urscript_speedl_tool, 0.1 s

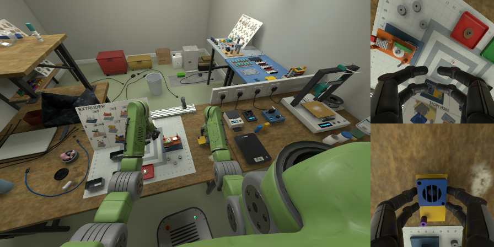R 147 746 470, 0 100 0, 22 0 -97, 54, tips 18 -35 146, 18 35 146, -18 35 146, -18 -35 146. L -210 653 408, 0 100 0, -77 1 -64, 15, tips 18 16 131, 18 -15 131, -18 -15 130, -18 15 130. Base. Camera 789, 0 78 63, 100 0 0

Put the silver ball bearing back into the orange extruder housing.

speedl(in_tool([0.000, 0.000, 0.000, 0.00, 0.00, 0.00]), a=5) # right
rq_move(177) # right
set_thumb([0.000, 0.000, 0.000]) # right
set_index([0.000, 0.000, 0.000]) # right
set_middle([0.000, 0.000, 0.000]) # right
set_ring([0.000, 0.000, 0.000]) # right
speedl(in_tool([-0.007, 0.076, 0.017, 0.02, 0.00, 1.09]), a=5) # left
rq_move(224) # left
set_thumb([0.000, 0.000, 0.000]) # left
set_index([0.000, 0.000, 0.000]) # left
set_middle([0.000, 0.000, 0.000]) # left
set_ring([0.000, 0.000, 0.000]) # left
set_base([0.000, 0.000, 0.00])
